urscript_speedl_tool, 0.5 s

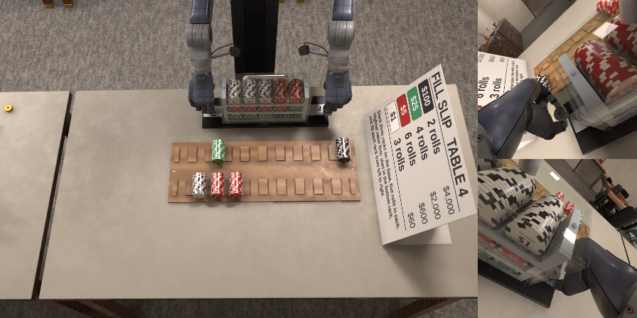R -131 1264 786, 0 100 0, 0 0 -100, 9, tips 3 29 125, 25 62 125, 7 45 69, -10 42 62, -22 41 56. L 237 1243 769, 0 100 0, 1 0 100, 13, tips 15 -27 124, 15 -66 125, 6 -45 63, -11 -43 56, -22 -41 51. Base. Camera 1303, -3 90 43, 100 3 0

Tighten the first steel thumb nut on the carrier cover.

speedl(in_tool([0.000, 0.000, 0.000, 0.00, 0.00, 0.00]), a=5) # right
rq_move(255) # right
set_thumb([0.008, -0.012, 0.001]) # right
set_index([-0.012, 0.015, 0.003]) # right
set_middle([0.000, 0.000, 0.000]) # right
set_ring([0.000, 0.000, 0.000]) # right
set_little([0.000, 0.000, 0.000]) # right
speedl(in_tool([0.000, 0.000, 0.000, 0.00, 0.00, 0.00]), a=5) # left
rq_move(255) # left
set_thumb([0.000, 0.000, 0.000]) # left
set_index([0.000, 0.000, 0.000]) # left
set_middle([0.000, 0.000, 0.000]) # left
set_ring([0.000, 0.000, 0.000]) # left
set_little([0.000, 0.000, 0.000]) # left
set_base([0.000, 0.000, 0.000])
